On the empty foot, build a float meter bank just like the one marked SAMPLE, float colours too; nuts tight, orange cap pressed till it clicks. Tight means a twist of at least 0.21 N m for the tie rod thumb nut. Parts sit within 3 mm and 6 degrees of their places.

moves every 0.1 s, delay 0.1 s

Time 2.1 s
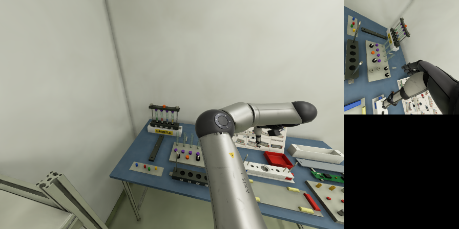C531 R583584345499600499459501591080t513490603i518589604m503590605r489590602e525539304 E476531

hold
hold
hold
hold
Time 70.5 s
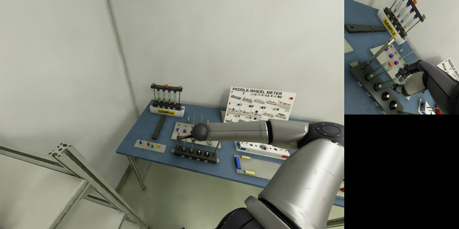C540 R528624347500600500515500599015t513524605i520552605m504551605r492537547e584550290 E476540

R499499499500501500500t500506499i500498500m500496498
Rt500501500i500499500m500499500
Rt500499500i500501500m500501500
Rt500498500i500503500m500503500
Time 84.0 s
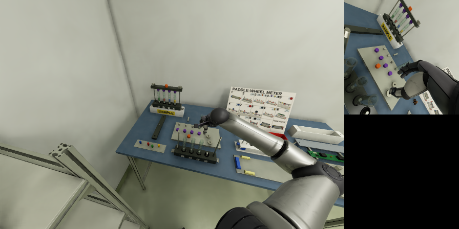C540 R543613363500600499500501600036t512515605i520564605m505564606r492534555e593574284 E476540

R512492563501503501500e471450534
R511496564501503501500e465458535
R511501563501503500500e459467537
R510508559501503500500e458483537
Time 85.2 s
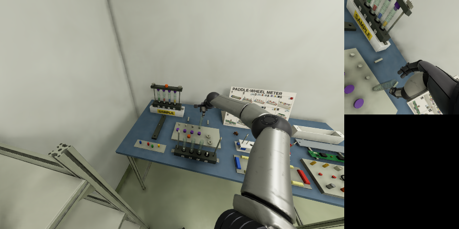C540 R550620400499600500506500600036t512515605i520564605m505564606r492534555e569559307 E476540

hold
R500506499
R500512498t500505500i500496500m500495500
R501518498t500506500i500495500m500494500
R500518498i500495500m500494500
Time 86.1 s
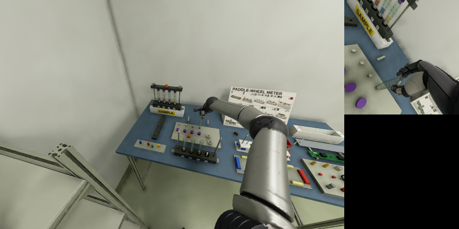C540 R551627400499600500506500600019t512523605i520556605m505554606r492534555e569561307 E476540

Rt500500499i500495500m500499499
Ri500495500
Rt500503499i500499500m500498499
Rt501509499m500495499r500500499
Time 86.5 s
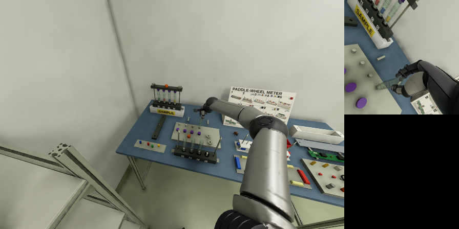C540 R551627400499600500506500600017t512522604i520552606m505553605r492534555e569561307 E476540

Ri499500499r500500497
Ri499498499
Rt500506498r500500498
R499497499i500497499r500500498
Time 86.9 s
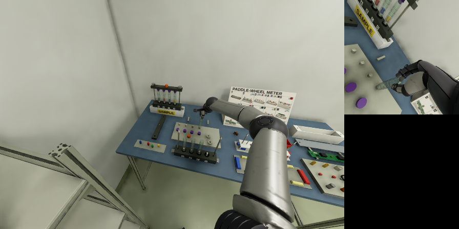C540 R551627400499600500506500600016t513524605i520553605m505552606r492534553e569561307 E476540

R499485500r500500498
R499472498500501500500
R499461491498502500500r500501498
R500459480495503501500
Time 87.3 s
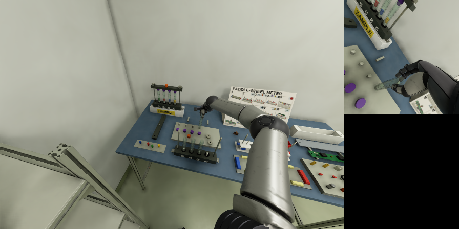C540 R550624400499600500507500600015t513524604i520552605m505552606r492534551e569560307 E476540

R501461466493504501500e523489480
R502466453491505502500t500507498r500501499
R502474441490505501500t500508498m500495498
R502482433488506501500t500509498i499497499r500501499
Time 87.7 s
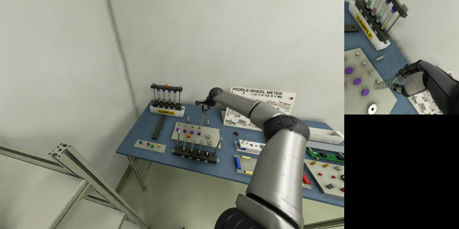C540 R551610388497600493511508599015t513524604i520552605m505552606r492535549e579555298 E476540

R502491428488506501500r500501499
R501500428488506502500r500500499
R501511433488506502500r500500499
R500520442489505502500
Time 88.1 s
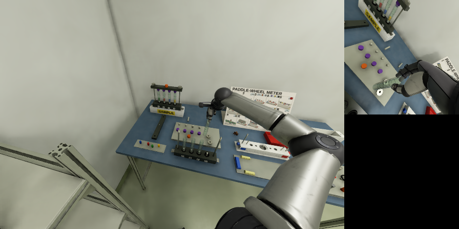C540 R552607365494598481518520596015t513524604i520552605m505552606r492536548e591566287 E476540

R500527459490504501500e512540484
R500528475493503500500e507523490
R500521488495502500500e504507495
R500512494
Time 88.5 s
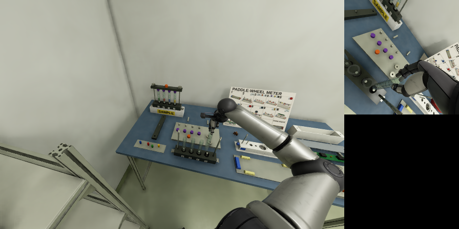C540 R552616352492595471522530593015t513524604i520552605m505552606r492536547e594577282 E476540

hold
hold
hold
R499499500
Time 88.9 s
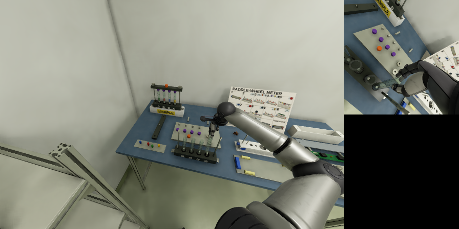C540 R552617351491595470522531592015t513524604i520552605m505552606r492536547e594577282 E476540

R499500500500500498500
R499503500499499496500
R498505500499499495500
R498506499499499496500
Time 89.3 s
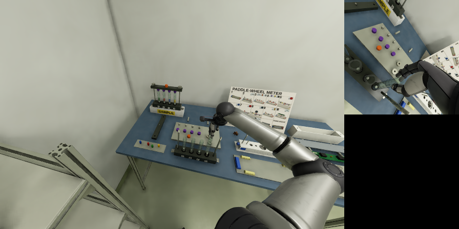C540 R552618351494595469523531592015t513524604i520552605m505552606r492536547e594576283 E476540

R498507499
R499506499
R499505499
R499504500
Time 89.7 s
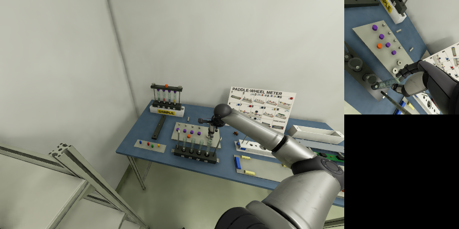C540 R552620351496595469523531592015t513524604i520552605m505552606r492536547e593575283 E476540

R499504501t499508498m500494497
R499503500502500500500
R499501498504500499500
R499500495506500499500
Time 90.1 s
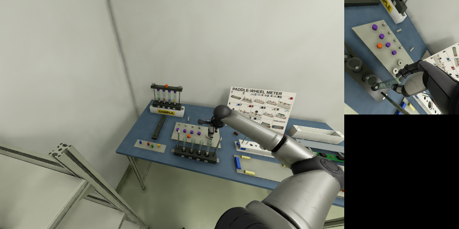C540 R552622351496595470523530593015t513524604i520552605m505552605r492536547e594576283 E476540

R498499493507500498500
R498500492508500498500
R497500491508500498500
R497500491507500498500
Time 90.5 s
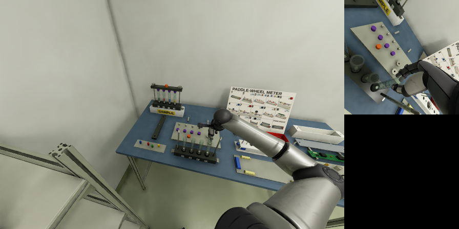C540 R552622349498598479524521595015t512524604i520552605m505552605r492536547e595581279 E476540

R497500491507500498500
R497501491506500498500
R497501491506500498500
R497501491506500498500
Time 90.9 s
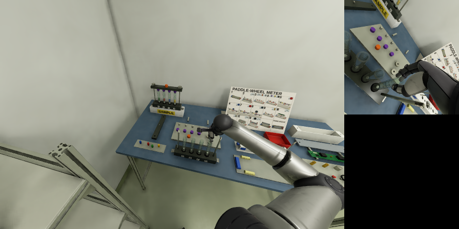C540 R551622347500599486524513596015t512524604i520552605m505552605r492536547e596586276 E476540

R497501492506500498500
R497501492507500499500
R497501492506500499500
R497501491506500499500
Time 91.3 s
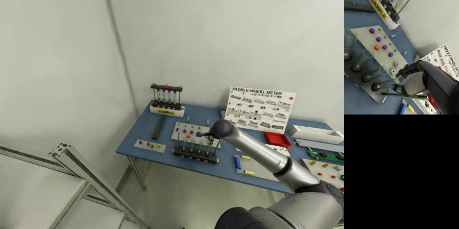C540 R551623344502600494524506597015t512524604i520552605m505552605r492536547e597590272 E476540

R498502492506500498500
R498503493505500498500
R498503495504500499500
hold
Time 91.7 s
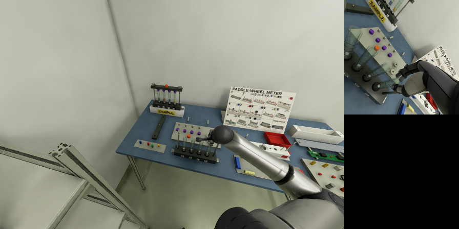C540 R550624342504600500524499597015t512524604i520552605m505552605r492536547e597593269 E476540

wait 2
Rm500495498
R499499500500501500500t500504499i500499500m500498499
Rt500499500i500501500m500501500
Rt500498500i500502500m500502500
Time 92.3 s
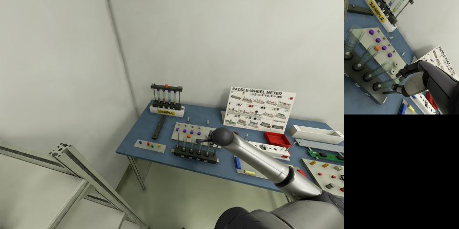C540 R550624342504600500525499597016t512524604i520553605m505553606r492536547e597593269 E476540

Rt500497500i500503500m500503500
Rt500496500i500504500m500504500
Rt500493500i500508500m500510500r500499503
Ri500507500m500508500r500498505
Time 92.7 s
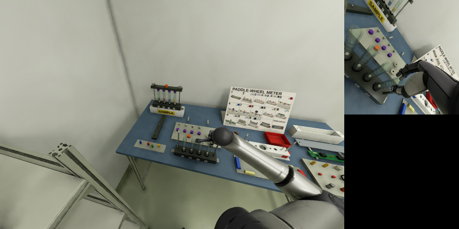C540 R550624342504600500525499597024t512520604i520557605m505557606r492536547e597593269 E476540

Ri500505500r500498505
Rr500499504
R498494500i500501500r500500503
R496483500
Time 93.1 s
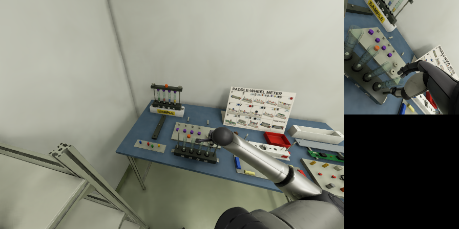C540 R550624342504600500525499597035t512515604i520563605m505564606r492534553e597593269 E476540

R489471502
R477462504500499500500r500500501
R465457507t500502500m500499499
R455457509500498501500t501506499i500498500m500496499r500500499
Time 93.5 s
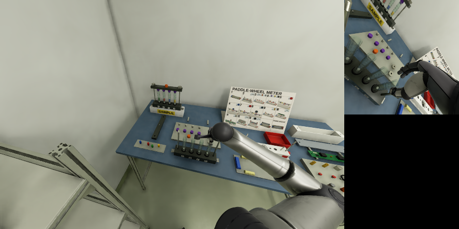C540 R546615343503600501524499597036t512515604i520563605m505564606r492534555e596585276 E476540

R450461510t500503500i500497500m500496500r500500501
R447468510500498501500t500502500i500499500m500499500r500500501
R447478510t500506499i500497499m500498499r500500499
R446488511500498501500t500501500i500499500m500499500r500500499
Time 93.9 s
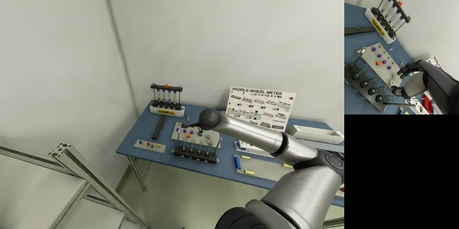C540 R532604346503600500523499597029t513519604i520561605m505560605r492534556e591568287 E476540

R445500511t500503500i500498500m500497500r500500499
R443511512500498501500t500499501i500501501m500501501r500500501
R441521512t500504500i500499500m500499500r500500499
R441529513500498502500t500498500m500501500r500500501
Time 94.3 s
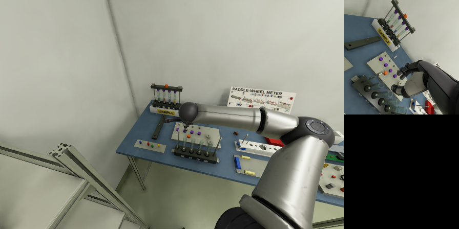C540 R512603350503600500521499598025t513522604i520560605m505559605r492534555e572548300 E476540

R441535512i500499500
R443540512501498502500
R445543511501498501500e443511527
R447545511501497501500
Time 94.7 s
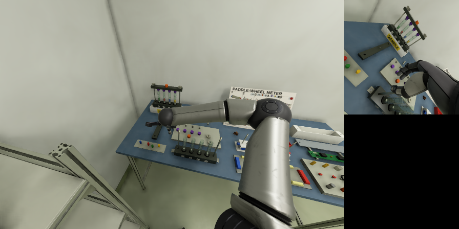C540 R493615355501600500520500598026t513520604i520559605m505559605r492534556e553546310 E476540

R449547511
R451549510500498502500
R455551509501498502500
R462552507e458535510
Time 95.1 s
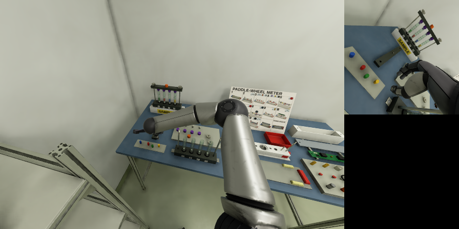C540 R476630358500600500517500598027t513520604i520559605m505559605r492534556e534554316 E476540

R473549505501498501500
R484542503
R493530502
R498517500
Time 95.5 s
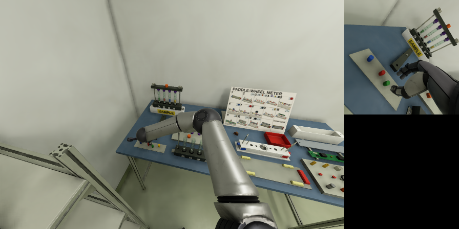C540 R467647360499600500516500599027t513520604i520559605m505559605r492534556e525564318 E476540

hold
hold
hold
hold
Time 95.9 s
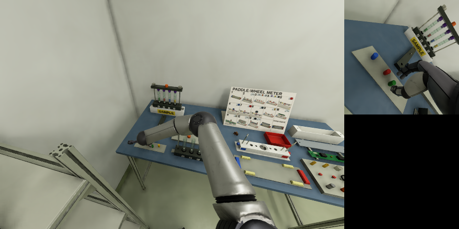C540 R467649360499600500515500599027t513520604i520559605m505559605r492534556e524565318 E476540

hold
hold
R500498499
hold
hold
R500499499
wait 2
R500508499t500504500i500495500m500495500
R500516498
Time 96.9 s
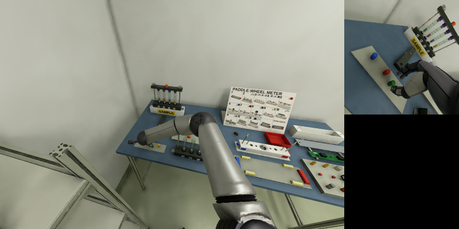C540 R467650361499600501515500599025t513521604i520558605m505558605r492534556e524565318 E476540

R500516498t500504500i500495500m500495500
Rt500504500i500495500m500495500
Ri500495500m500495500
Rt500503500i500495500m500495500
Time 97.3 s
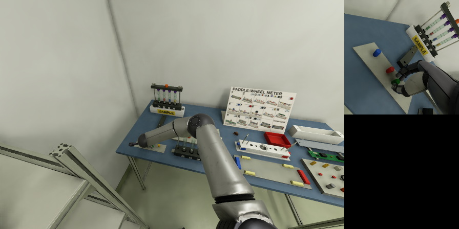C540 R467654360499600500515500599013t513526604i520551605m505551605r492534556e523567318 E476540

Rt500504500i500495500m500495500
Ri500495500m500495500
Rt500499500i500494500m500500499
Rt500503499i499498499m500499499
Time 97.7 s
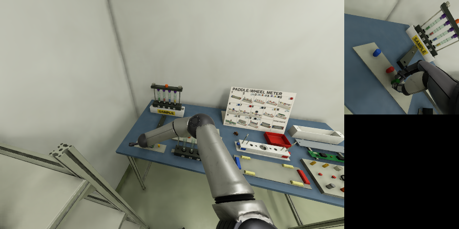C540 R467654360499600500515500599008t513526605i521546606m505548606r492534556e523567318 E476540

Rt501509497i499498498m500497498r500500498
Rt501508498i499500499m500497499
R500492499i499498499r500500497
R501480499i499497499
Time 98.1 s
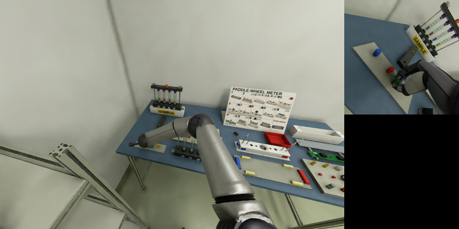C540 R467654360499600500515500599007t513528604i520547606m505548605r492534553e523567318 E476540

R503464499500499500500i499496499r500500498
R507450498m500496499r500500498e522472497
R512442496500498500500e529468495
R518438494r500501498e535467493
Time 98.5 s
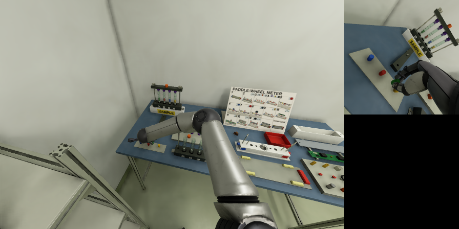C540 R469640360499600501514500599007t513528604i520547606m506548605r492534551e529559317 E476540

R524438493500498500500t500507498
R530441492t500508498m499496498r500501498
R534443492500498500500i499496498r500501498
R537446491e548479482
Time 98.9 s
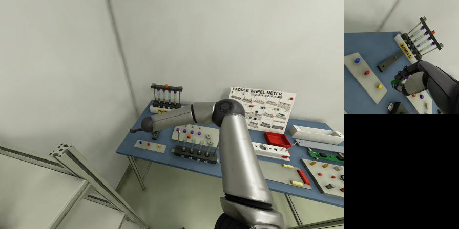C540 R477622358499600501513499599007t513528604i520547606m505547605r492535549e539551315 E476540

R539447490499498500500m500496498r500501498e550484479
R541448489e550489477
R541452489499498499500e548494476
R540458490
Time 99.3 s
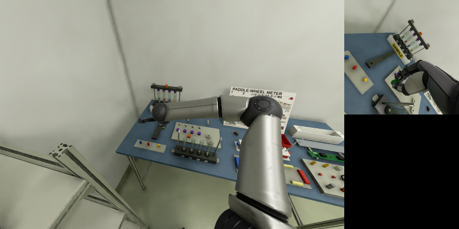C540 R490605356498600500511500599006t513528604i520547605m505547605r492536547e555544308 E476540

R538469491500499499500
R536481492500499500500
R534496492
R532511492500499500500
